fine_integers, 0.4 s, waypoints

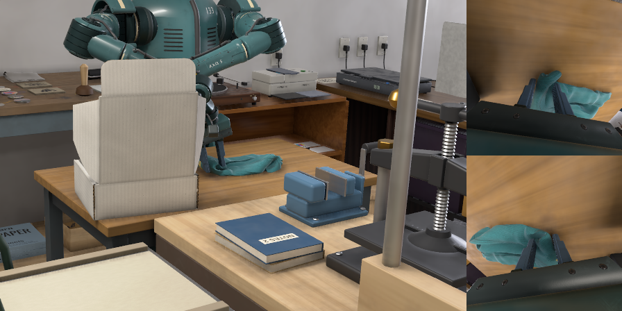R 455 -125 30, -7 27 -96, -12 -96 -27, 34. L 350 -114 29, 13 24 -96, 13 96 25, 34. Base. Camera 1969 -1110 561, -79 55 -27, 56 83 4
45542,-12469,3031,-28610,1521,1255,3409,34975,-11423,2938,2156,29960,3788,3414,0,0,0

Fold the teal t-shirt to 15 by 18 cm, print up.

45540,-12115,6567,-29657,1708,1372,4209,35028,-11019,6457,2098,30165,2251,4214,5,-22,-1
